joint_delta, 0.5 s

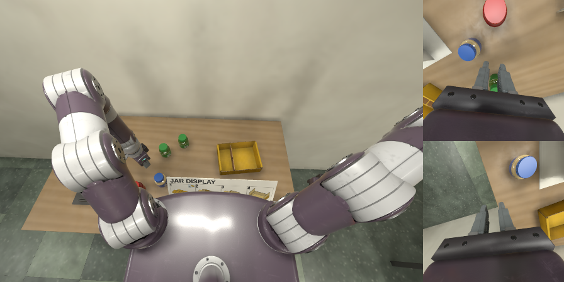R joints 57 28 37 115 -11 0 -37, 207 -412 160, 0 0 -100, 16 99 0, 24. L joints 27 33 35 107 4 4 -68, 332 323 146, 1 0 -100, 61 79 0, 22. Torso joints 856. Base. Camera 9 1 916, 51 1 -86, 3 -100 0

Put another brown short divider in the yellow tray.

R500500490508500501500500 L698493509502486497127500 T497 B500500500
